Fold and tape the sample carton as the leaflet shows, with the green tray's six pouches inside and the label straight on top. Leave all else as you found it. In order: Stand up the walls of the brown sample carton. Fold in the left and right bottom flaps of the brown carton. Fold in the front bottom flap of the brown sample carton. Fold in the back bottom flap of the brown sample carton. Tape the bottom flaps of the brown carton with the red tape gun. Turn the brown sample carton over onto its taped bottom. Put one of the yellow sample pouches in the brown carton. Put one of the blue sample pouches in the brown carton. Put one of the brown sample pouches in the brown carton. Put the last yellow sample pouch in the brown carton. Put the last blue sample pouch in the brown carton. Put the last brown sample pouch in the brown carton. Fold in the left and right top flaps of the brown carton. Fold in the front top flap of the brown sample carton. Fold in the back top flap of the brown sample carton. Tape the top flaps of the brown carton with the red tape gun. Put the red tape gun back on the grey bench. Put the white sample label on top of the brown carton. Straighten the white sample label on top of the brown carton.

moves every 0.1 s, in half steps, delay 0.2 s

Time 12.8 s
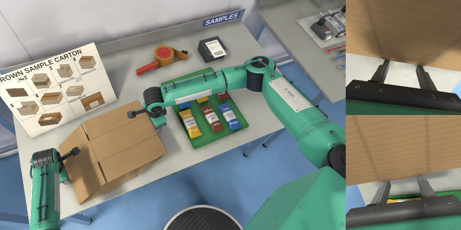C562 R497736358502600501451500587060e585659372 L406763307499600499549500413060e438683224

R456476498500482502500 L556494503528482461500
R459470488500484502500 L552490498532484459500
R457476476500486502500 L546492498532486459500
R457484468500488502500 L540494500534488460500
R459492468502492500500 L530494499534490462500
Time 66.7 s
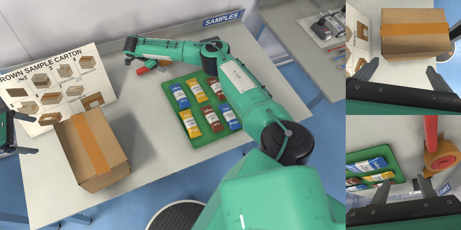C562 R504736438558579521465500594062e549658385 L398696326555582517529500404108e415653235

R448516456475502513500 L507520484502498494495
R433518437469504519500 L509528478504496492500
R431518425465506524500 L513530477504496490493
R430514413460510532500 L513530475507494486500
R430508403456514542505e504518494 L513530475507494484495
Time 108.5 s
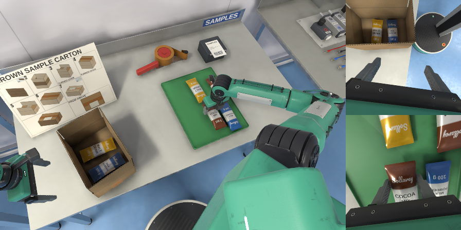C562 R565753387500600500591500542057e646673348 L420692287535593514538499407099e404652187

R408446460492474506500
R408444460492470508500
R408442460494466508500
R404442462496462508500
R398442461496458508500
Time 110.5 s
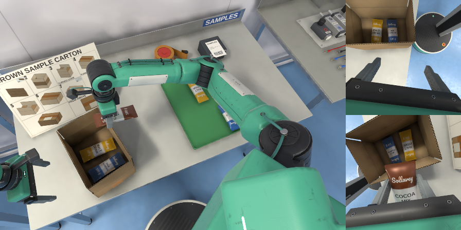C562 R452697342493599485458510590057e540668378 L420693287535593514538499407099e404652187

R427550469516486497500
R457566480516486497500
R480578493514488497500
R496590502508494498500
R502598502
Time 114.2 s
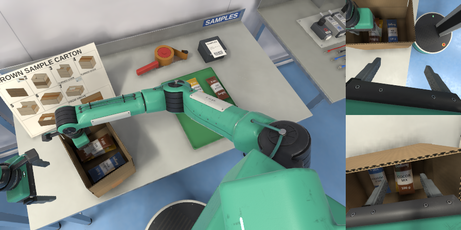C562 R428731334499600500443499582079e518679358 L420693287535593514538500407099e404652187

R510444498470530503500
R518468501460544504500
R524470501456548506500
R528466503454548506500
R532460505454548506500
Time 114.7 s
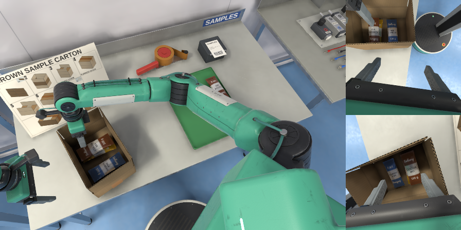C562 R430713333494598479464518592079e522675364 L420693287535593514538500407099e404652187

R538452510452550506500
R543444514452550508500
R553438518452550508503
R567432525452550508500
R579428534454548506496e618524513
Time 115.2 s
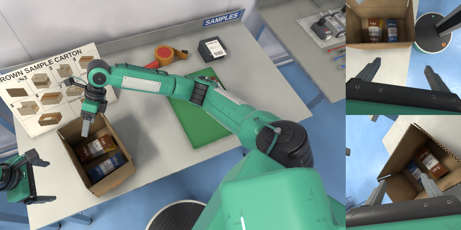C562 R440700336471579447504557582081e542686368 L420692287535593514538500407099e404652187

R586430540458544506500
R594432548467532511500
R602436555481518517500
R608440557497506524500
R614446555511494527500
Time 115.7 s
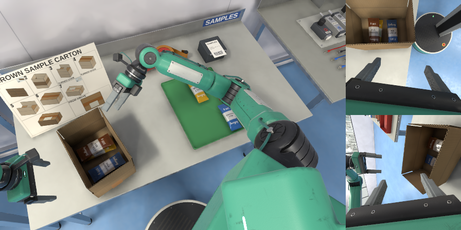C562 R462681347442554439525583550078e574691371 L420692287535593514538500407099e404652187

R617456557523484529500
R619464564533474532500e591474490
R619478566540464534500e571480487
R619498566549454532500e555484486
R613516565555448533500
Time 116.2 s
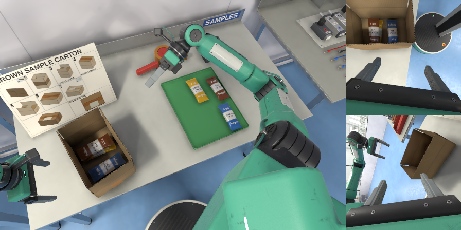C562 R494669365436548440495576565078e606684371 L420692287535593514538500407099e404652187

R605528563557442531500
R597542561557438527500e544450508
R593556558555436523500e557420517
R588566554555434519503e555410517
R580570552553434516500e543414514
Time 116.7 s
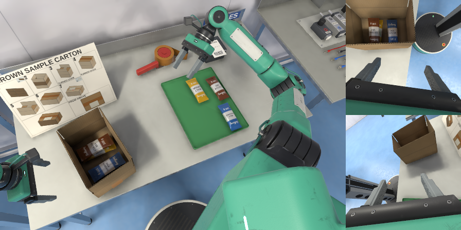C562 R525677384455565439436524573078e623673369 L420693287535593514538499407099e404652187

R570574549551434512496e528430511
R558580549550436508500e510462508
R552584546548438506500e502488504
R548592544546438504500e504500498
R542594542544440502500
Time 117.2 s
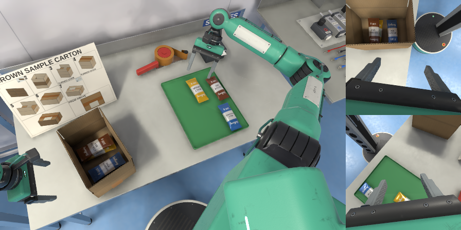C562 R541697397477585452405492530077e630659371 L420692287535593514538500407099e404652187

R536596540542446498500
R530594539540454496500
R524588537538460496500
R520582535534464496500
R517574531532468497500
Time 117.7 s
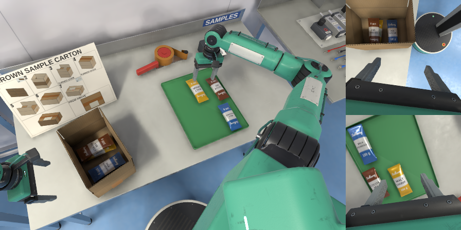C562 R551723410496598480403491476077e631660369 L420692287535593514538500407099e404652187

R509554522524478499500
R504524508512490499500
hold
hold
R500498496
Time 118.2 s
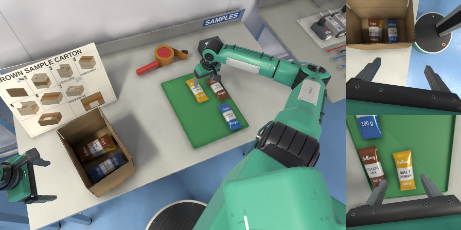C562 R554737416500600500410500456077e632663368 L420692287535593514538499407099e404652187

hold
hold
R500498494
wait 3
R500530494
R500564492
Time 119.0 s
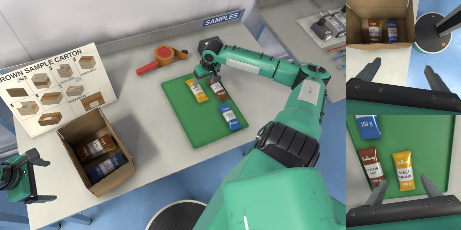C562 R554737416500600500410500456077e632663368 L420692287535593514538499407099e404652187

R498580490500502502500
R498576494
R500568494502500500500
R498558496
R500544494
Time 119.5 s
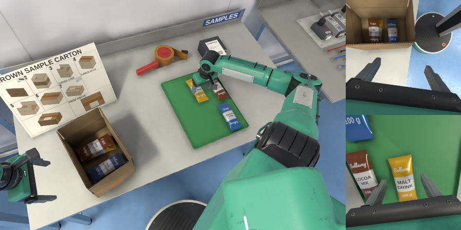C562 R554755414500600499410499456077e628675364 L420692288535593514538499407099e404652187

R502526496
R502510496
R502502496
hold
R502498498500500500472
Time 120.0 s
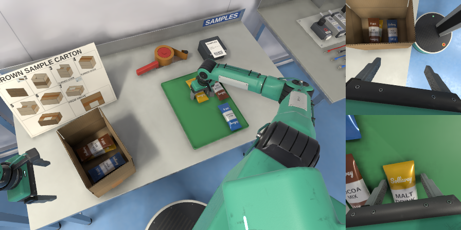C562 R554764414500600500410500456077e626679363 L420692287535593514538499407099e404652187

R500498498
hold
hold
hold
hold
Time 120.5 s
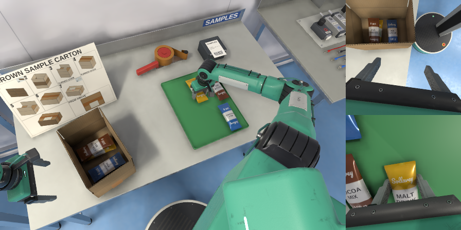C562 R554764414500600500410500456057e626679363 L420692287535593514538499407099e404652187

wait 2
R502484498e500500498
R502468498
R504444500
R502424498498500500500
R490408490488504503500
R473402481478510505500
